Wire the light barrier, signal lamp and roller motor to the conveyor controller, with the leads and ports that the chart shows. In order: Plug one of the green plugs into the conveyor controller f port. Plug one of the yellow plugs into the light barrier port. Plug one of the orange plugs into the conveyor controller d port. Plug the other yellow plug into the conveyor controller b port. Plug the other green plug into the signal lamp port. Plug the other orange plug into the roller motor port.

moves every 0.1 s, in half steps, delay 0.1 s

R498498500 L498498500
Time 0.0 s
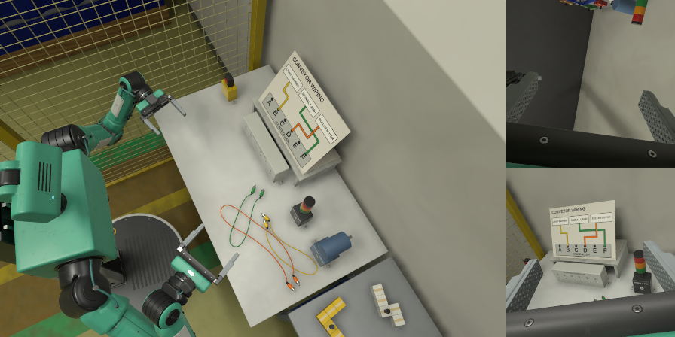C566 R489733299559515579579510439110e468806212 L440775412571517431569501572110e354845440

R498494500 L498494500
R498484500e500488500 L498484500e502486500
R496470499e498474500 L498470500e498470498
R496456499e498460500 L496458499e500458498
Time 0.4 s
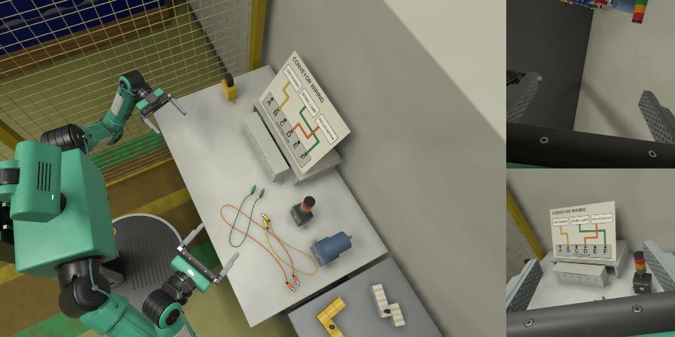C566 R489731299559515579579510439110e468804213 L441773412571517431569501572110e355844440

R496448499e504450501 L496448499e505452505
R498444500e506448501 L498444500e506450509
R498448500e504452501 L498448500e505452507
R498456500e500460502 L498456500e502458500
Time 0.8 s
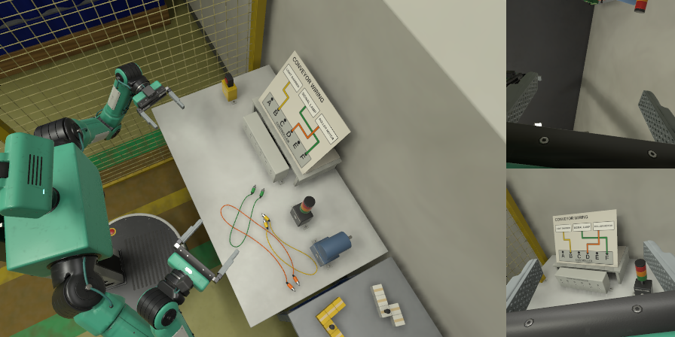C566 R489720299559515579579510439110e469794212 L441762412571517432569501572110e355833441

R496458497e498462502 L496458499e500458498
R496456499e500460502 L496456497e500458500
R496458499e500460500 L496458497e500458500
R498460500e498462500 L498460500e500460498
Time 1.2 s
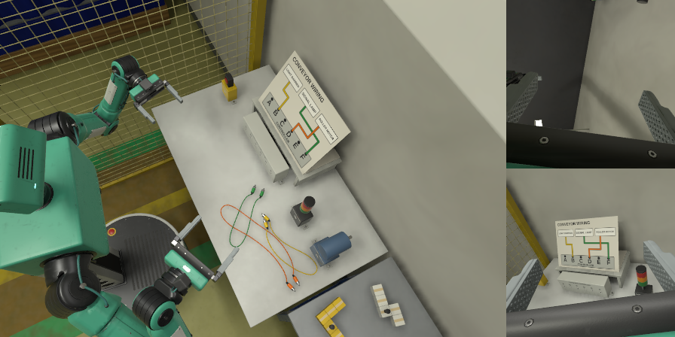C566 R489711299559515579579510439110e469784213 L440753412571517431569501572110e355824441

R498458500e500462502 L498458500e502460498
R498458500e500462502 L498458500e500458498
R496466499e494470501 L498466500e495462493
R496480499e492484500 L498480500e494476491
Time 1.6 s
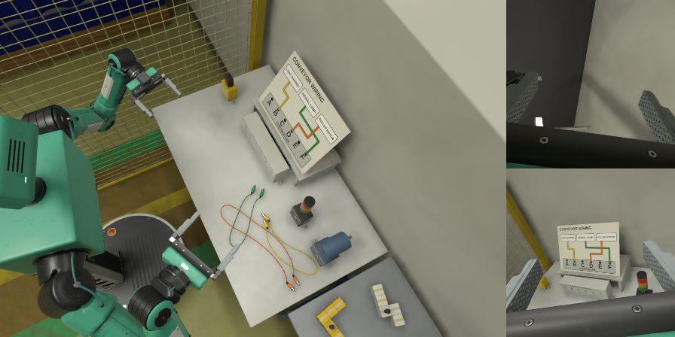C566 R489702299559515579579510439110e469776213 L441744412571517431569501572110e355815441

hold
hold
hold
hold
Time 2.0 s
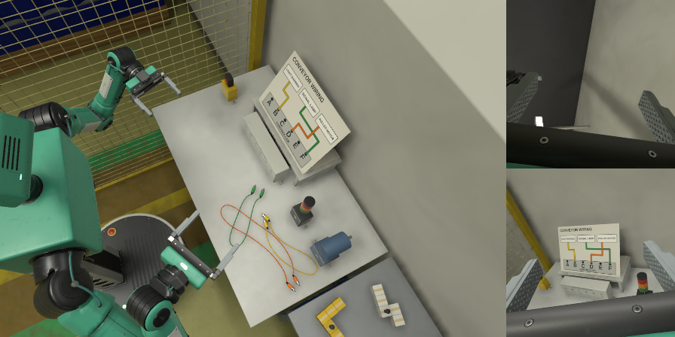C566 R489701299559515579579510439110e468774212 L441743412571517431569501572110e354812440

hold
B500497499
L496498499 B502489495
B504476490
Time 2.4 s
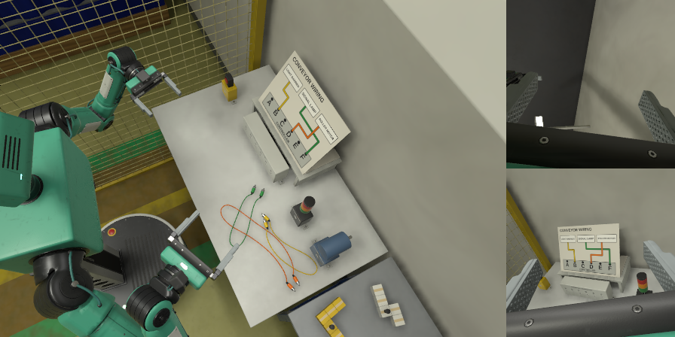C566 R489701299559515579579510439110e468773212 L441743412571517431570501572110e354812439

B506462485
B507452481
B508444477
B509440475
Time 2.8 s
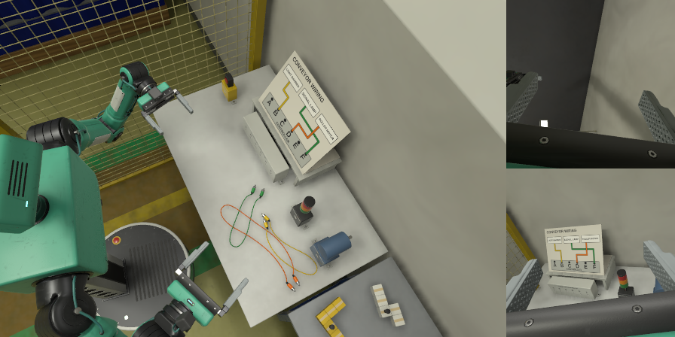C566 R496701276563515576575510435110e470774194 L454743391567517428573501568110e366812426

B509439475
B508443476
B507448478
B506457482
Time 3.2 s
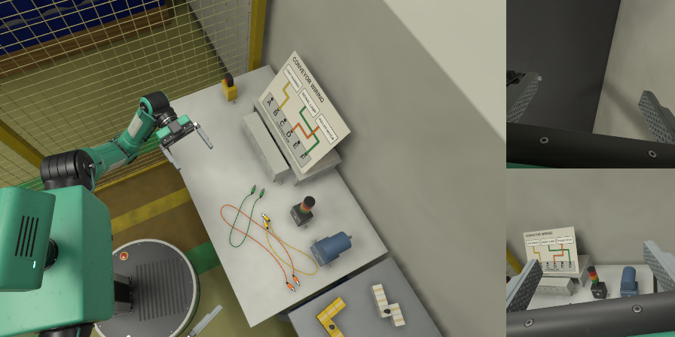C566 R504701242569515571571510430110e472773163 L470743360562517423578501563110e385812402

B505468487
B503482493
hold
hold
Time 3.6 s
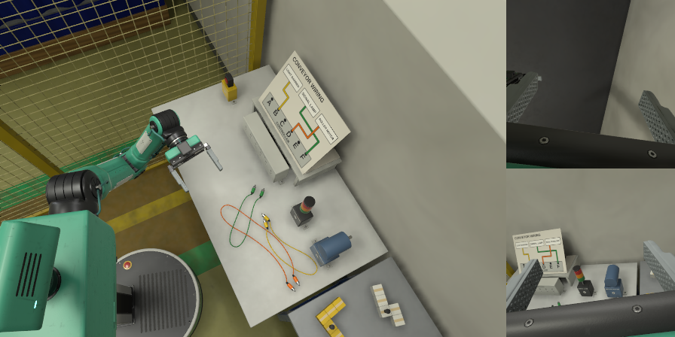C566 R507701226571514569568511428110e472773146 L476743345559518421580501560110e395812388

hold
R498498496
hold
hold
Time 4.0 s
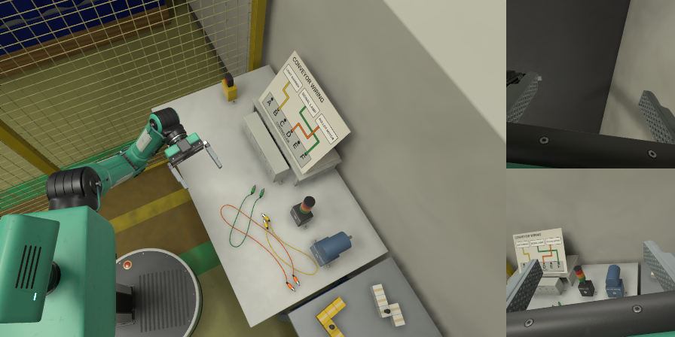C566 R506701228571515569568510428110e472773146 L476743347559517421580501560110e395812388

hold
hold
E501500
E516500
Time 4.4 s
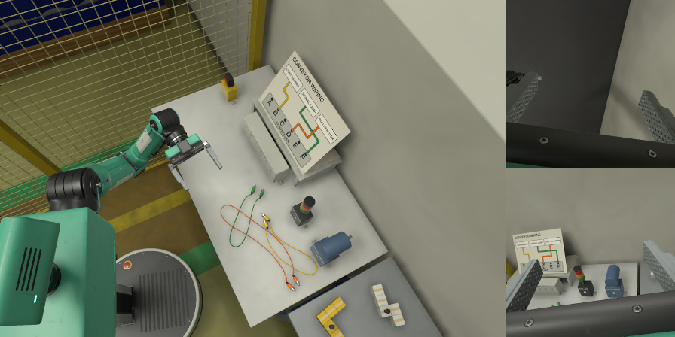C566 R506701228571515569568510428110e472773145 L476743347559517421580501560110e395812388

E545499
E579499
E605499
E614499
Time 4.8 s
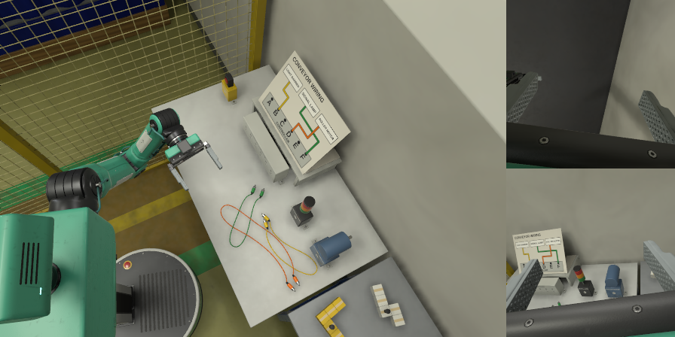C566 R506701228571515569568510428110e472773146 L476743347559517421580501560110e395812388

E602499
E572499
hold
hold
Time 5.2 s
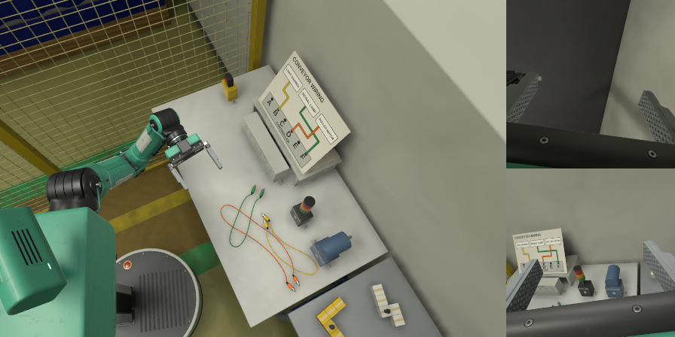C566 R506701228571515569568510428110e472773146 L476743347559517421580501560110e395812388

hold
hold
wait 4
L498496496496502502500
L498490490489502507500e498496506
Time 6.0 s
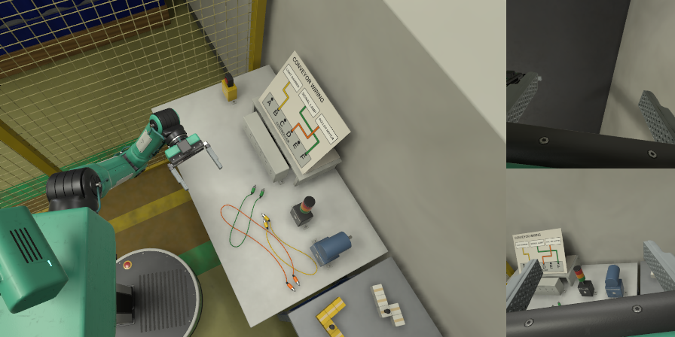C566 R506701228571515569568510428110e472773146 L476743347559517421580501560110e395812388

L496486486480504512500e493492512
L495482483473506517500e490490515
L498476480467508522500e492488516
L498472477459510528500e490486518
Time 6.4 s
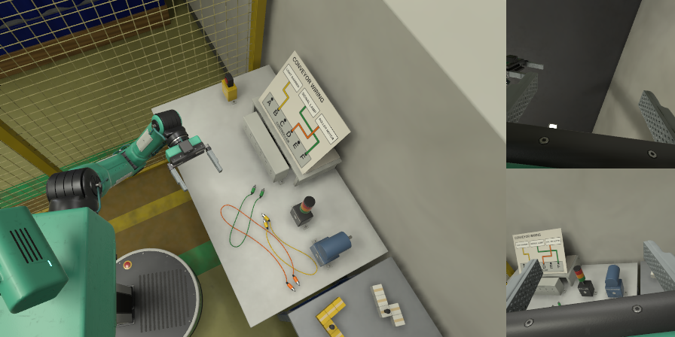C566 R506701228571515569568510428110e472773146 L476740344555511418581516557110e394811390

L498470477453512536500e487484523
L501466480445514545500e486480527
L504464485440516552500e486478527
L510464490435518561500e484476529
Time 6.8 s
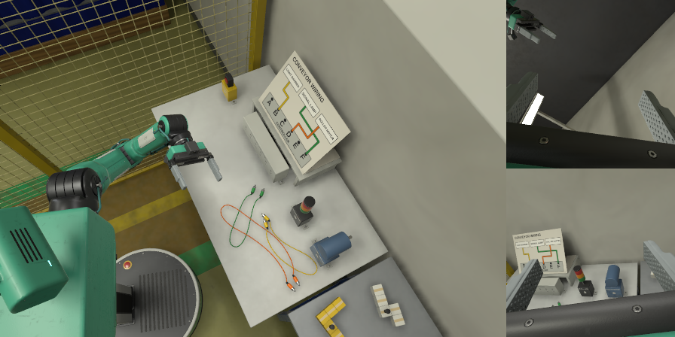C566 R506701228571515569568510428110e472773146 L476734340547495412575554538110e391807395

L518466497432518568500e483472530
L527472504427518577500e479470532
L540482514421518585500e478468534
L551494523418518591500e481464533
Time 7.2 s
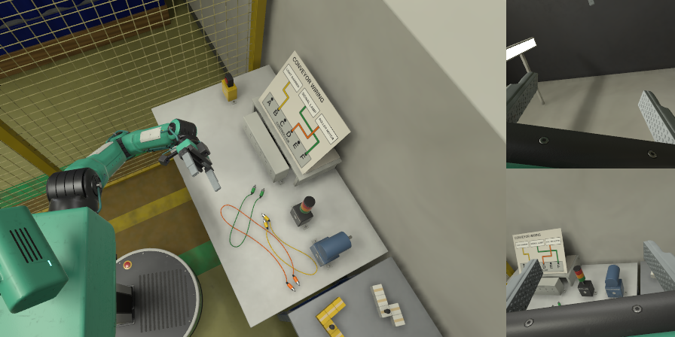C566 R506701228571515569568510428110e472773146 L481727339544473414538592490110e387801402

L563512533414518595500e481462533
L572532541415514598500e481460533
L579556549412510601500e482456535
L581582556408504603500e481454533
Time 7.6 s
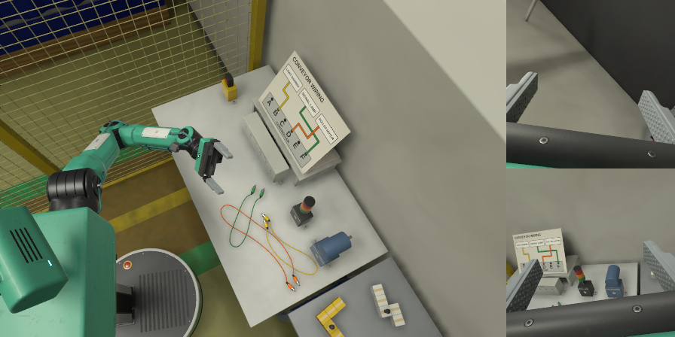C566 R506701228571515569568510428110e472773146 L495730345559459431471570434110e382793409

L576608562408498603500e482454532
L565630566411492600500
L548648568413484597500
L530662568417474592500e487450528
